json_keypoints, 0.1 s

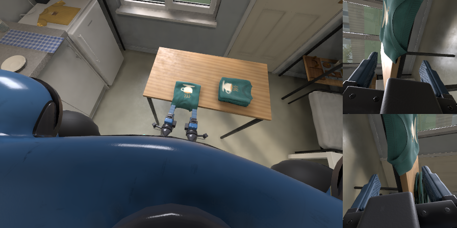R 402 -69 847, 97 4 -25, 25 2 97, 83. L 403 71 846, 97 -6 -25, -25 1 -97, 84. Base. Camera 85 12 1620, 36 8 -93, 21 -98 0
{"right": {"points": [286.2, -74.1, 876.8, 389.7, -69.9, 797.3, 415.0, -68.0, 897.2]}, "left": {"points": [286.8, 77.8, 875.6, 390.2, 71.6, 795.7, 415.7, 70.6, 896.4]}, "base": [0.0, 0.0, 0.000]}

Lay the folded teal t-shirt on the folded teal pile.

{"right": {"points": [287.3, -74.6, 870.0, 393.7, -70.5, 794.3, 415.3, -68.5, 895.0]}, "left": {"points": [287.0, 77.0, 868.8, 393.1, 70.8, 792.6, 415.1, 69.9, 894.2]}, "base": [-0.1, 0.0, 0.000]}
